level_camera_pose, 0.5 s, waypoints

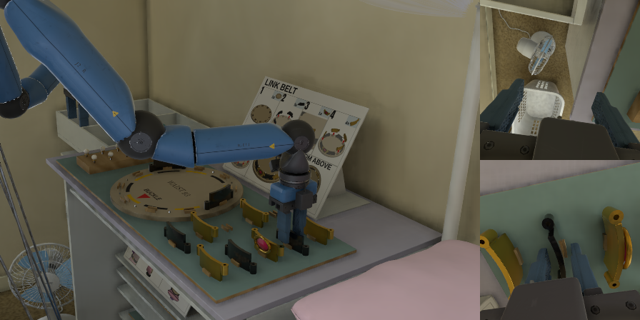R 125 607 1188, -1 100 0, -82 0 -57, 30. L -507 551 1856, 0 100 0, 57 0 -82, 94. Base. Camera 648, 1 34 94, 100 -2 0
R531652547499600500418500443030 L373638714500600500557500418094 B500500500

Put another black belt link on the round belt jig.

R531653547500600500418500443000
